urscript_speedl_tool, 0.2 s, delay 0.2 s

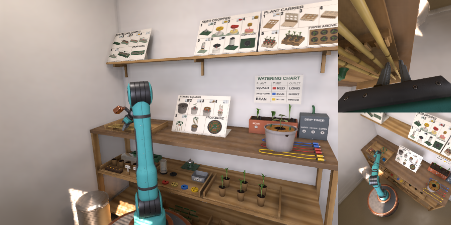R -378 471 1611, -54 79 30, -48 0 -88, 23. Base. Camera 501, -1 22 98, 100 5 0

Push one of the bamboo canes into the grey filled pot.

speedl(in_tool([0.001, -0.002, 0.002, 0.00, 0.00, 0.00]), a=5)
rq_move(214)
set_base([0.000, 0.000, 0.00])
